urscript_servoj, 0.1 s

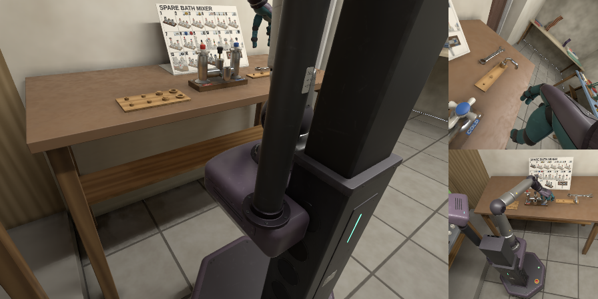R joints -2 8 -27 92 -32 68 76, 439 -254 1008, 1 1 -100, 0 -100 -1, 63, tips 15 8 124, 24 86 126, 6 86 125, -10 40 66, -21 39 60. Torso joints 512. Base. Camera -275 412 1151, 68 -50 -53, -56 -83 5
servoj([-0.0416, 0.1396, -0.4661, 1.6075, -0.5598, 1.1845, 1.3204])
rq_move(88)
set_thumb([0.015, 0.008, 0.124])
set_index([0.024, 0.086, 0.126])
set_middle([0.006, 0.086, 0.125])
set_ring([-0.010, 0.040, 0.066])
set_little([-0.021, 0.039, 0.060])
set_torso([0.512])
set_base([0.000, 0.000, 0.0000])

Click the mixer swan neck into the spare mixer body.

servoj([0.1332, 0.3288, -0.5023, 1.3857, -0.4047, 1.1174, 1.1207])
rq_move(144)
set_thumb([0.015, 0.020, 0.124])
set_index([0.024, 0.075, 0.126])
set_middle([0.006, 0.074, 0.125])
